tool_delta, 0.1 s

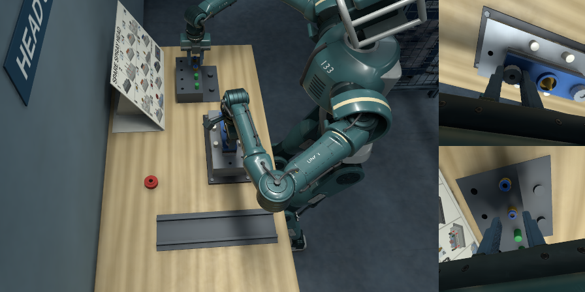R -42 1076 1125, 0 100 0, 100 0 9, 35. L 88 1048 728, 0 100 0, -18 0 98, 27. Base. Camera 1179, 4 83 56, 100 -5 0

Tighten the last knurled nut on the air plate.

R500500500 L501499499500500562473 B500500500
